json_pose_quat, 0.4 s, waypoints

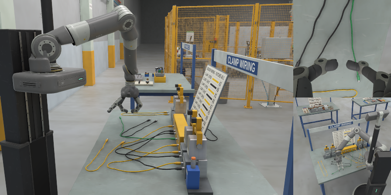R 199 538 933, -3 -1 -100, -95 -32 3, 18, tips 0 -21 158, 30 125 157, 0 19 160, -30 125 157. Base. Camera 933 -948 1409, -37 90 -22, 92 38 0
{"arm": {"position": [0.199, 0.538, 0.933], "rotation": [0.013, 0.813, -0.581, -0.010], "gripper": 0.018, "thumb": [0.000, -0.021, 0.158], "index": [0.030, 0.125, 0.157], "middle": [0.000, 0.019, 0.160], "ring": [-0.030, 0.125, 0.157]}, "base": [0.000, 0.000, 0.000]}

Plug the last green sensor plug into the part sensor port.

{"arm": {"position": [0.077, 0.632, 0.917], "rotation": [0.003, 0.884, -0.467, -0.002], "thumb": [0.000, -0.022, 0.158], "index": [0.030, 0.124, 0.157], "middle": [0.000, 0.020, 0.160], "ring": [-0.030, 0.124, 0.157]}}
